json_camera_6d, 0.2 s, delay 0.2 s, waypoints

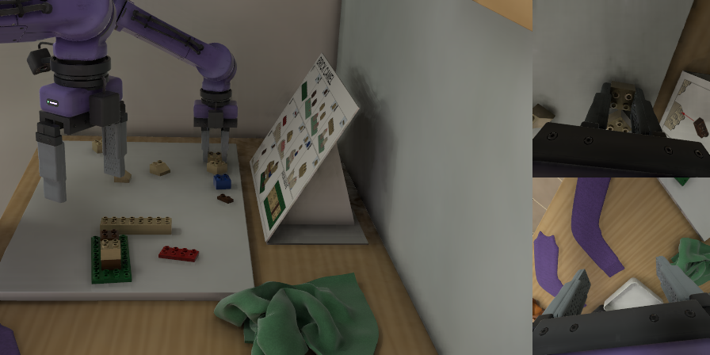R -224 0 1012, -4 93 36, 53 -29 80, 94. L -115 -50 1827, -4 93 36, 100 1 7, 30. Base. Camera 662, 5 -93 -37
{"right": {"position": [-0.224, 0.000, 1.012], "rotation": [-0.850, -0.225, 0.477, 0.526, -0.290, 0.800], "gripper": 0.094}, "left": {"position": [-0.115, -0.050, 1.827], "rotation": [-0.063, -0.366, 0.929, 0.997, 0.014, 0.073], "gripper": 0.030}, "base": [0.000, 0.000, 0.000]}

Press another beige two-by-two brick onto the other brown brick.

{"right": {"position": [-0.224, 0.000, 1.012], "rotation": [-0.852, -0.230, 0.471, 0.522, -0.291, 0.802], "gripper": 0.094}, "left": {"position": [-0.114, -0.062, 1.822], "rotation": [-0.063, -0.366, 0.929, 0.997, 0.014, 0.073], "gripper": 0.020}, "base": [0.000, 0.000, 0.000]}
